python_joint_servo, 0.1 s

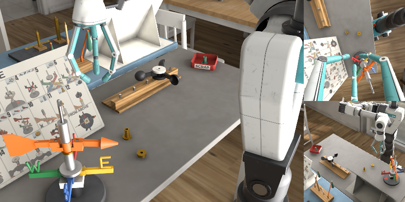R joints 118 18 -90 115 113 -87 -32, 451 71 1042, 0 1 -100, -61 79 1, 35, tips 0 -25 199, 20 12 199, -20 12 199. Torso joints 298. Base. Camera -71 625 1462, 45 -70 -55, -84 -54 0
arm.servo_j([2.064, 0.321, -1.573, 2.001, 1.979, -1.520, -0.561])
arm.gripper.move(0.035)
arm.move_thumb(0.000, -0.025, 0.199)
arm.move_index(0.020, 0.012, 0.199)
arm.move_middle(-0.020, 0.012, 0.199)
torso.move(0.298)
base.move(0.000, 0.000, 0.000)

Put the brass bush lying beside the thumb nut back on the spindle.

arm.servo_j([1.973, 0.480, -1.670, 2.150, 1.840, -1.460, -0.592])
arm.gripper.move(0.036)
arm.move_thumb(0.000, -0.024, 0.199)
arm.move_index(0.021, 0.012, 0.199)
arm.move_middle(-0.021, 0.012, 0.199)
